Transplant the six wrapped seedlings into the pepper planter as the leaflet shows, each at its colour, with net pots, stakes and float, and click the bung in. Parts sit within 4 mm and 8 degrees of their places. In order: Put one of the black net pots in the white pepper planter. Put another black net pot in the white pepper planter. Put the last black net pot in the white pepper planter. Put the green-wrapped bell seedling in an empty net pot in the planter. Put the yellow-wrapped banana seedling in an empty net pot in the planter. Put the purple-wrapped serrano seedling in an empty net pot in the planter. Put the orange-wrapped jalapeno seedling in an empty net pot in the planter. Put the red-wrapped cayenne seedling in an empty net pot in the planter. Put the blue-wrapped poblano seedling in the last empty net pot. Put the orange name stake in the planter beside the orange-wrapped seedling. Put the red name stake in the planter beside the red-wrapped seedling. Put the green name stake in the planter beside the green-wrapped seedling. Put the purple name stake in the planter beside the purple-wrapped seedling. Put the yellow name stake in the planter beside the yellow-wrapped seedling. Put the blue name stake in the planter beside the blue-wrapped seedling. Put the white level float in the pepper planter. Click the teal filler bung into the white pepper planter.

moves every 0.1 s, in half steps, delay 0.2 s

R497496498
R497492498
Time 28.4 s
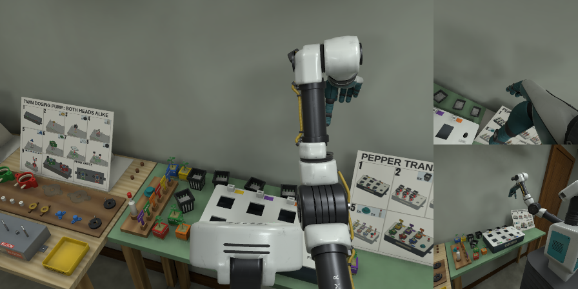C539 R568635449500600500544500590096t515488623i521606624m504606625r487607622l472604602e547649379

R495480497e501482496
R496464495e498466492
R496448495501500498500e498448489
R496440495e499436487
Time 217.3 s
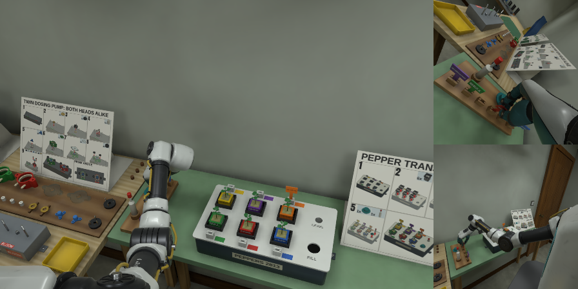C539 R439729477502598521406495533000t515539625i524553626m507553626r490540566l478539559e452685384

Rt502515494l501500497
Rm500495498r500500497
Rt502513495r500500497l501500498
Ri498492497r500500497l500500498
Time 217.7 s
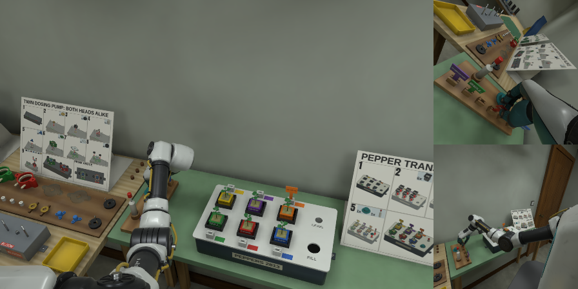C539 R440729477503598521406495533000t515540624i524553625m506552625r490540563l479539557e452685384

hold
R498494496r500500497l500500498
R498484496
R499472497r500501497l500501498
R498460499
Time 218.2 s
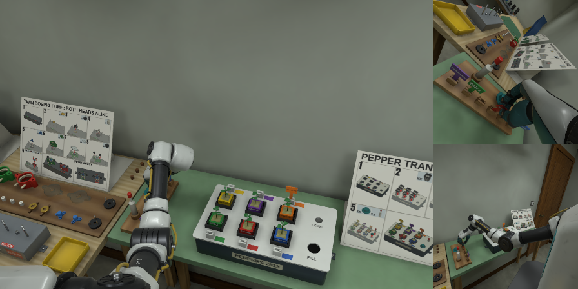C539 R440729477503598521406495533000t515540624i524553626m506553625r490540559l479539554e452685384

R498452499
R501438496500506500500r499501499l500501499
R507424493500514500500
R524412482501526498500
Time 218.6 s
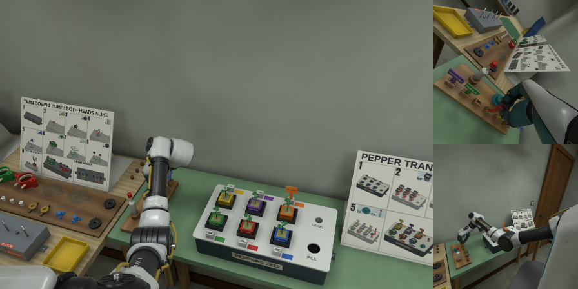C539 R440721477503598521406495533000t515540624i524552625m507553625r490541557l478540552e452684384

R541406474499532497500m499494497r500502499l500501499
R556418465499538497500
R566432462498540499500
R571450458500540500500
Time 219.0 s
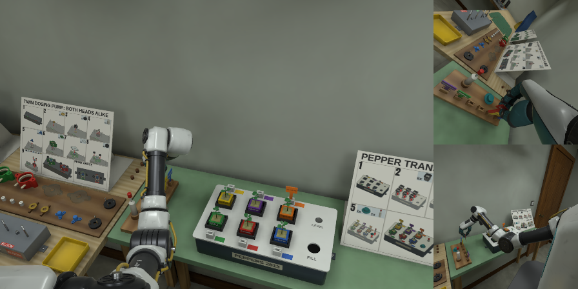C539 R445705474507598521413496548000t515540624i524552625m506553625r490542556l478542551e453687382

R575458458500540500500
R573466457499540497500
R573472457499540497500
R575478456499540497500
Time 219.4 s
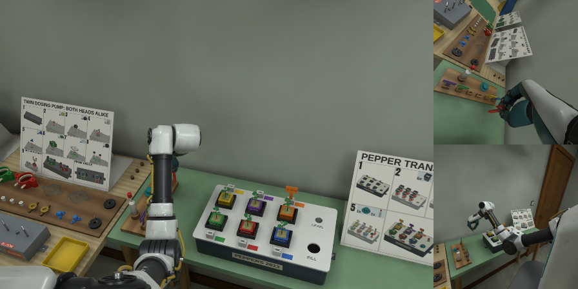C539 R458697467512598519426496568000t515540624i524552625m506553625r490543556l478542551e458691379

R576482457500540500500
R576484457498540499500
R576486457499540497500
R576488457499540497500
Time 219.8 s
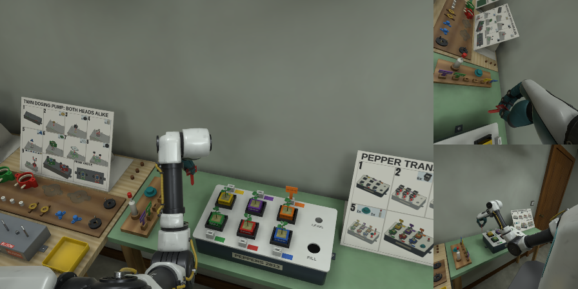C539 R475692458517597514450496586000t515540624i524552625m506553625r490543556l478542551e468696372

R573492457501540498500
R569492461501536498500
R559496465498532499500
R544496474498524499500
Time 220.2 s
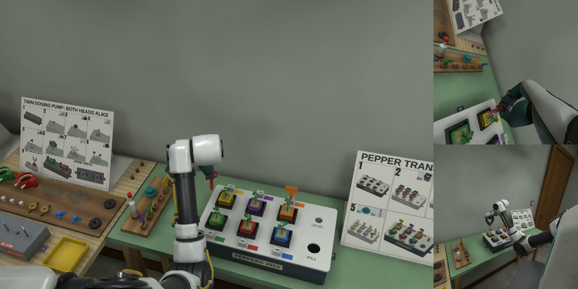C539 R490691450521597509474496597000t515540624i524552625m506553625r490543556l478542551e478698366

R528496483498516499500
R513494492501508498500
R503496495
hold
